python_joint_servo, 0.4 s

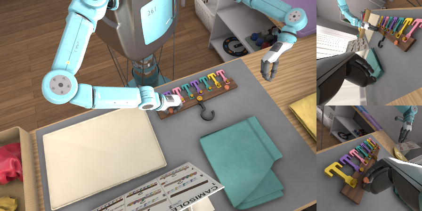R joints 65 67 -98 115 71 -27 -14, 376 -224 31, 0 0 -100, 47 88 0, 16, tips 15 30 124, 24 63 125, 7 60 125. L joints 65 15 -39 49 87 -73 -107, 634 96 147, 44 -26 -86, 34 93 -11, 10, tips 15 -34 124, 21 -59 125, 4 -59 125. Torso joints 321. Base. Camera 651 -587 880, -34 35 -87, 77 63 -5
right.servo_j([1.141, 1.178, -1.704, 2.003, 1.235, -0.464, -0.238])
right.gripper.move(0.016)
right.move_thumb(0.015, 0.030, 0.124)
right.move_index(0.024, 0.063, 0.125)
right.move_middle(0.007, 0.060, 0.125)
left.servo_j([1.132, 0.268, -0.681, 0.859, 1.514, -1.271, -1.865])
left.gripper.move(0.010)
left.move_thumb(0.015, -0.034, 0.124)
left.move_index(0.021, -0.059, 0.125)
left.move_middle(0.004, -0.059, 0.125)
torso.move(0.321)
base.move(0.000, 0.000, 0.000)

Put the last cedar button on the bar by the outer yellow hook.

right.gripper.move(0.022)
right.move_thumb(0.015, 0.028, 0.125)
right.move_index(0.024, 0.065, 0.125)
right.move_middle(0.007, 0.064, 0.125)
